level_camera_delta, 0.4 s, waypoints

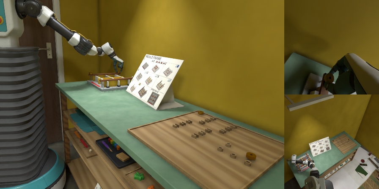R -195 252 1634, -1 100 1, 92 0 40, 10, tips 16 30 124, 15 65 126, 7 45 62, -10 43 56, -22 42 51. Base. Camera 1126, 1 27 96, 100 -5 0

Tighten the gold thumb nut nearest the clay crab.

R499500500499544499490t503534484i508462481m500500500r500500500l500500500 B500500500
